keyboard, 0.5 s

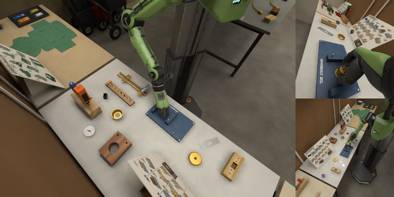R 94 757 412, 5 100 -4, 21 -5 -98, 44, tips 15 17 124, 24 76 126, 6 76 125, -10 40 66. Base. Camera 806, 0 84 54, 100 -1 0

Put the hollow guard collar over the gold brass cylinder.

> r27 i1 q1
